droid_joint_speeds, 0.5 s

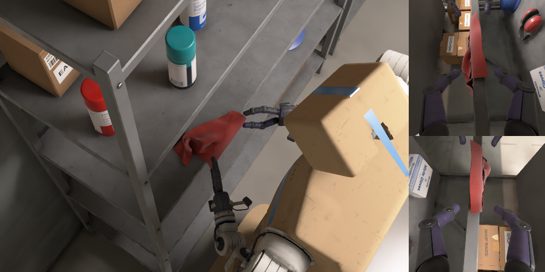R joints -17 25 -17 75 -21 41 4, 334 -198 943, 77 64 -3, 2 1 100, 66, tips 0 -41 146, 0 41 147. L joints 8 14 -80 64 38 25 31, 334 -10 940, 71 -71 -2, -1 2 -100, 65, tips 0 41 146, 0 -41 146. Torso joints 689. Camera 8 523 2578, 23 -34 -91, -83 -56 0

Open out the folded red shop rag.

[0.06, -0.03, -0.02, 0.00, 0.00, -0.05, 0.00, 0.48, 0.000, 0.000, 0.000, 0.000, 0.000, 0.000, 0.05, -0.06, 0.02, -0.05, -0.04, -0.01, 0.01, 0.48, 0.000, 0.000, 0.000, 0.000, 0.000, 0.000, 0.000]
